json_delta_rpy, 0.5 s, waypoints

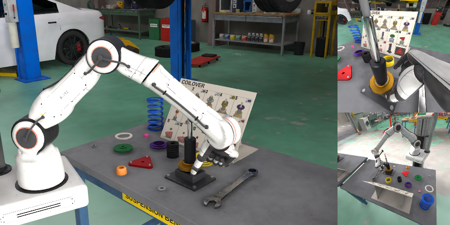R 596 -161 786, -21 51 -83, 91 41 2, 62, tips 14 9 176, 21 123 178, 9 62 106, -14 57 94, -30 55 85. Camera -114 -1214 1391, 46 83 -31, 87 -49 -2

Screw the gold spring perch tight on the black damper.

{"arm": {"position": {"x": -30.1, "y": 27.4, "z": -0.8}, "rotation": {"roll": 0.8, "pitch": -0.1, "yaw": 0.9}, "grip": 0.44, "thumb": {"thumb_x": 12.5, "thumb_y": 1.9, "thumb_z": 1.5}, "index": {"index_x": -0.1, "index_y": 0.2, "index_z": 0.0}, "middle": {"middle_x": 0.0, "middle_y": -0.1, "middle_z": 0.0}, "ring": {"ring_x": 0.0, "ring_y": -0.3, "ring_z": -0.2}, "little": {"little_x": 0.5, "little_y": 0.2, "little_z": -0.6}}}
